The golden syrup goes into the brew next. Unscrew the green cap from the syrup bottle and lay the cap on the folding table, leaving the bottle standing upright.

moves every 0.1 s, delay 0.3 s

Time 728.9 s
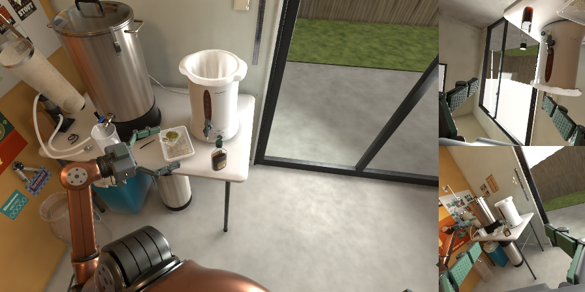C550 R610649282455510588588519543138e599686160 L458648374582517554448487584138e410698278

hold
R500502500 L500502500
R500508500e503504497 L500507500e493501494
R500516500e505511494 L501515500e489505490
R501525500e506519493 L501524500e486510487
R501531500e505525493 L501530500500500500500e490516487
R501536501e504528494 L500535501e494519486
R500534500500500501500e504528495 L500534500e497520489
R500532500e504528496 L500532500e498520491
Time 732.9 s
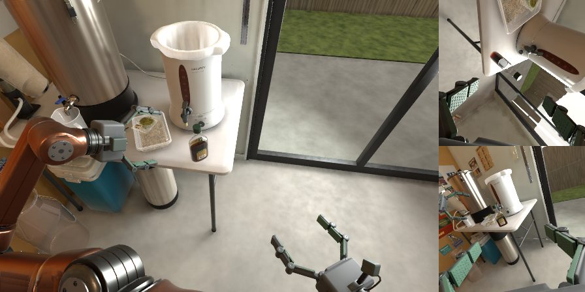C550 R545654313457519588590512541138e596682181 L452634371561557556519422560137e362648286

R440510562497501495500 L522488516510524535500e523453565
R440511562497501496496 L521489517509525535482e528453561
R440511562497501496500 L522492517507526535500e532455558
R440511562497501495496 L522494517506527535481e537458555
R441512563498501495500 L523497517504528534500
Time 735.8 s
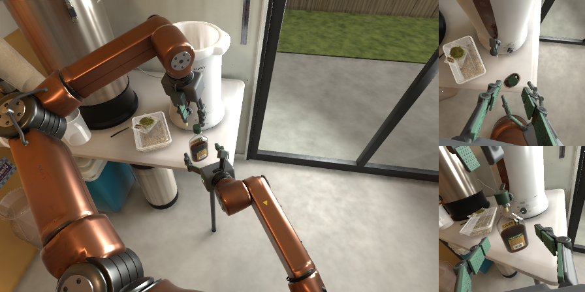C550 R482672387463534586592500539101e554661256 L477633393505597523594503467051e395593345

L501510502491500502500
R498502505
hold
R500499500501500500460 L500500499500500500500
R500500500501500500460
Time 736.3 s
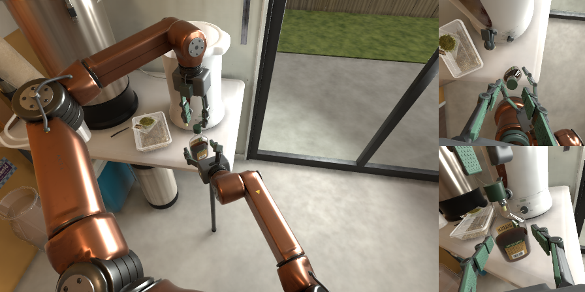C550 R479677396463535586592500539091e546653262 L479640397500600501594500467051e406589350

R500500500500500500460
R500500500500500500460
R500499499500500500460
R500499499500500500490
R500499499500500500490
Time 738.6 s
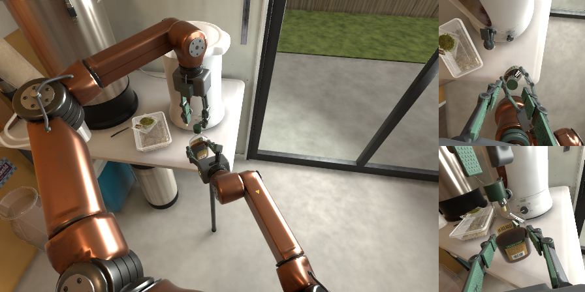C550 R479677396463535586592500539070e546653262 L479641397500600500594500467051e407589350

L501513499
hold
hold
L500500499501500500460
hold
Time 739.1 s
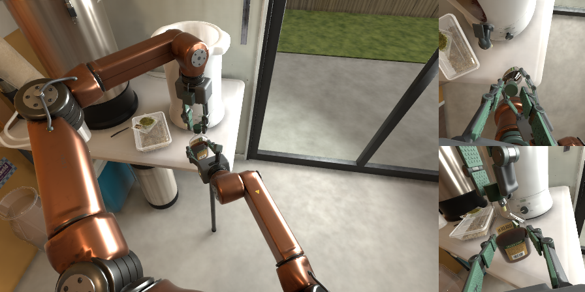C550 R479677396463535586592500539070e546653262 L479648397500600499594500467042e407589350

hold
L500499499500500500500
hold
hold
hold
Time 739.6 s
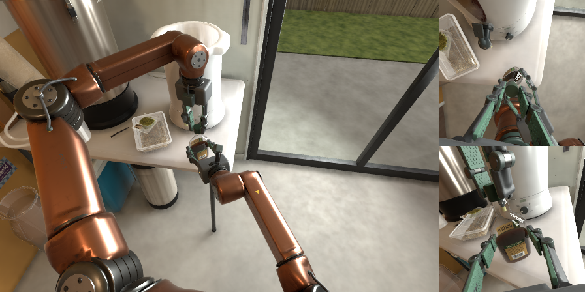C550 R479677396463535586592500539071e546653262 L479649397500600500594500467030e406589350

hold
L500499499500498500500
L500499500500487500500
L501498500500472500500
L501498500500453500500
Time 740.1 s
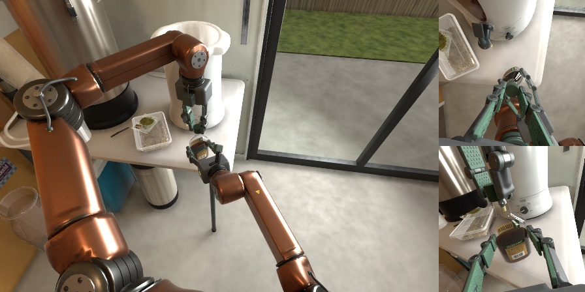C550 R479677396463535586592501539070e546653262 L479649397500600500594500467030e406589350

L501498500501438500500
L500499500501428500500
L500499499501425500500
L500499499500424499500
L500498499500425500500
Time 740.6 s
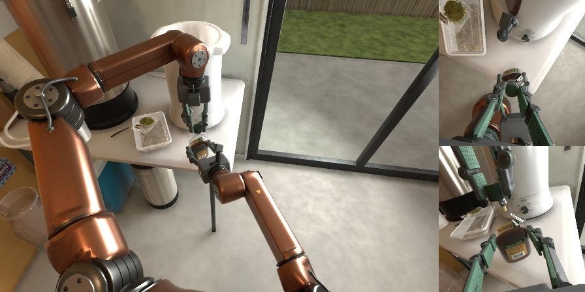C550 R479677396463535586592501540070e546653262 L479649397499600500599501516030e407589350

L500498499500424500500
L500498499500424500500
L501498499500424500500
L500498499500424500500
L500498499500425500500
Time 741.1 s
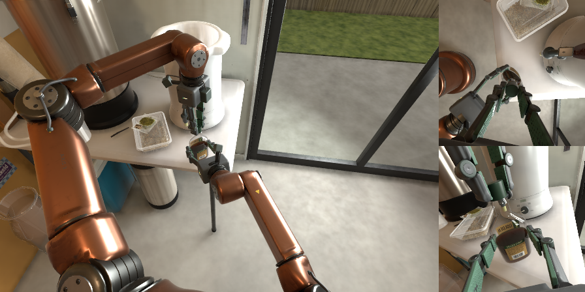C550 R479677396463535586592501539070e546653262 L479649397500600500537500593030e406590350

L500498499500424500500
L500499499500424500500
L500498499500424500500
L501498499500424500500
L501498498500425500500
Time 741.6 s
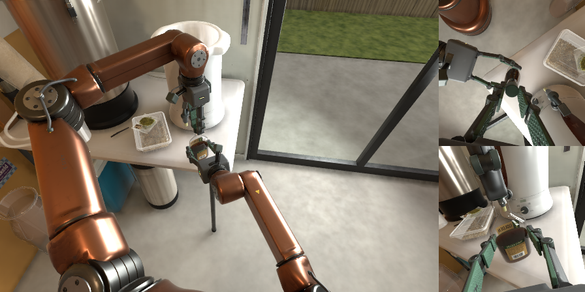C550 R479677396463535586592500539070e546653262 L479648397500600500439499579030e406590350

L501498498500424499500
L500498498500424499500
L500498499499424499500
L500498499499425499500
L501498499499425499500
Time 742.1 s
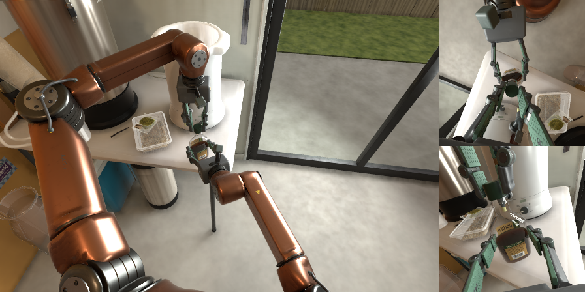C550 R479677396463534586592500539070e546653262 L479648397499600501401500488030e406590351

L501498499500426500500
L501497499500431500500
L501496499500440500500
L500495499500452500500
L500496499500464500500
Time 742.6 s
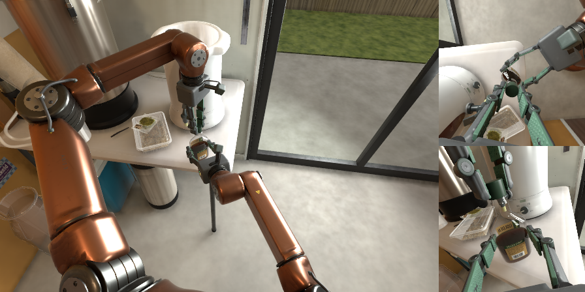C550 R479677396463534586592500539070e546653262 L479648397500600500459500409030e406591351

L500497499500478500500
L500498499
hold
hold
hold
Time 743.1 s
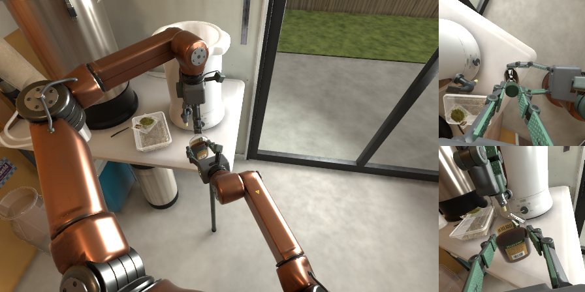C550 R479677396463535586592500539070e546653262 L479647397500600500514500401030e407591351

L500492499
R500499499500500500537 L501484500
L507476504500503500500
L515474509500506500500
L527479518500509500500
R502500499 L537488525500510500500
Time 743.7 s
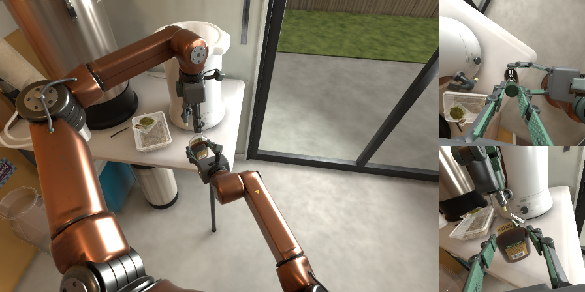C550 R479677396463535586592500539071e546653262 L479645397500600500516500401030e407590351

R504497493 L544504530501512500500
R507493484 L545519530501513500500
R513487470 L540537526502514499500
R518483457 L532550521502515499500
R522479449 L522560515501515499500e529502506
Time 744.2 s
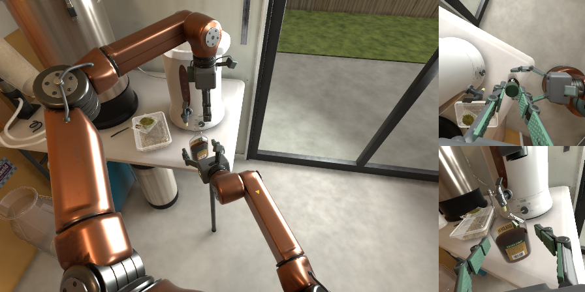C550 R479677396463535586592500539108e547654262 L489639404500600498505498400030e420582354

R523478445 L514564510501515499500e522504505
R521479449 L508567506501515499500e519504504
R519482454 L504567503501514499500e518505504
R514486464 L501562501501513499500e514507504
R511489474 L500555500501512499500e514507504
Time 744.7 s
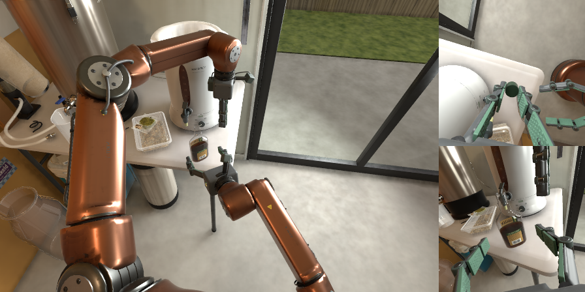C550 R486670380464534587592500539108e561663253 L502657413499600499485499401030e437580357

R506493484 L499543499501509499500e512505503
L499532499500507499500
L499521499
L500512499
L499506499
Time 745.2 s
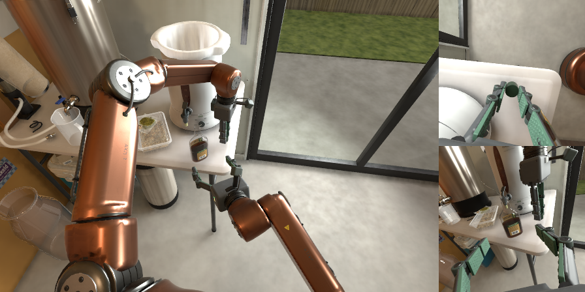C550 R492665366464534587592500539108e571667245 L503681414499600500468499405030e444582358

hold
hold
L500500500
hold
hold
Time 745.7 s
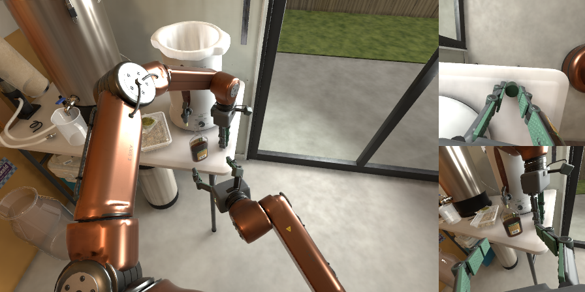C550 R492665366463535586592500539108e571667245 L503686414500600500465500406030e446583359

L500500499500500500515
hold
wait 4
L500499500
hold
L500493500
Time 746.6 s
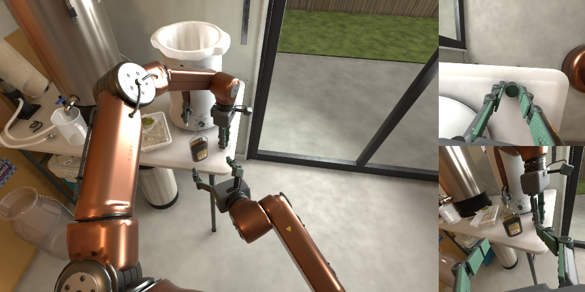C550 R492665366463535586592500539108e571667245 L503687414500600499465499406039e446583359

L500482499
L500464499
L500448499
L501438499502500499515
L501436499506500498500
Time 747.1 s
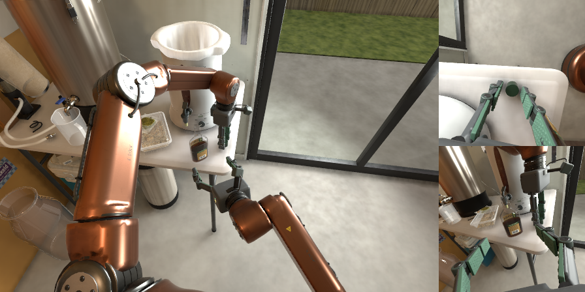C550 R492665366463535586592500539108e571667245 L503685414500600499465499406045e445583359

L499440498512500496500
L498446497517500494500e450496489
L497450494521500493500
L497453492523500492500
L498457491522500492500
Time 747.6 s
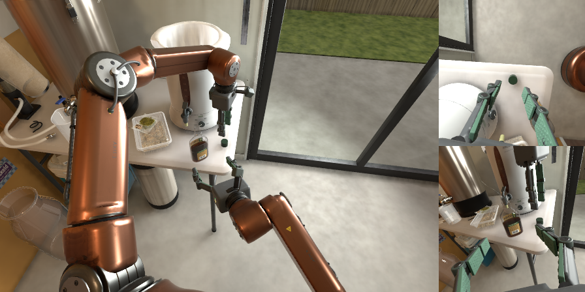C550 R492665366463535586592500539108e571667245 L503663414503600505465506407057e437576355

L499464491518500493500
L499475493513500495500
L499486495
hold
hold
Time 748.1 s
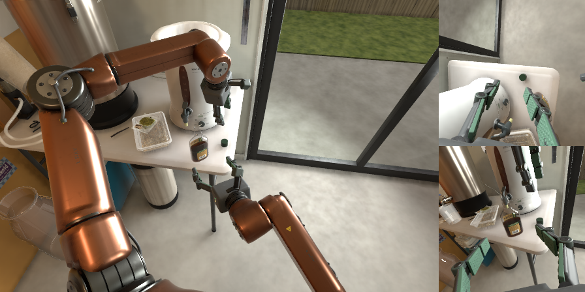C550 R492664366463535586592500539108e571667245 L502645411513593533467536413060e414584352

hold
L500499500
hold
hold
hold
hold
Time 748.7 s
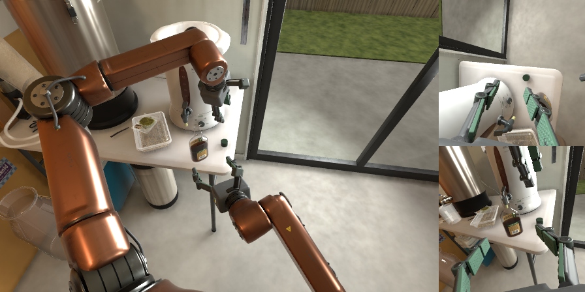C550 R492664366463535586592500539108e571667245 L501641410515591539468542415060e411589352

hold
hold
hold
hold
hold
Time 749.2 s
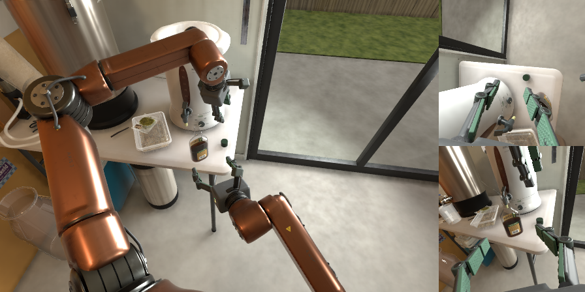C550 R492665366463535586592500539108e571667245 L501641410515591539468542415060e411589353

hold
hold
hold
hold
hold
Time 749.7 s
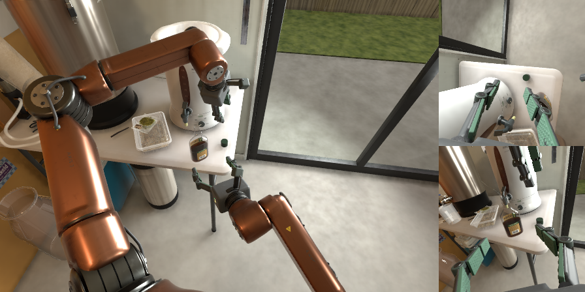C550 R492665366463535586592500539108e571667245 L501641410515591539468542415060e411589353

done
